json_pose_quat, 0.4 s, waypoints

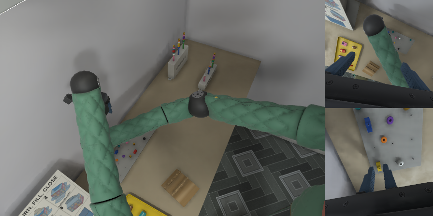R 954 -113 49, 0 0 -100, -99 14 0, 21. L 889 -148 421, 0 0 -100, 0 -100 0, 110. Base. Camera 501 207 1123, 22 -56 -80, -94 -33 -2
{"right": {"position": [0.954, -0.113, 0.049], "rotation": [0.002, 0.655, -0.756, -0.002], "gripper": 0.021}, "left": {"position": [0.889, -0.148, 0.421], "rotation": [0.001, -1.000, 0.000, 0.001], "gripper": 0.110}, "base": [0.000, 0.000, 0.000]}

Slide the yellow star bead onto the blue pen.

{"right": {"position": [0.955, -0.110, 0.027], "rotation": [0.000, 0.654, -0.756, 0.000]}, "left": {"position": [0.888, -0.150, 0.421]}}
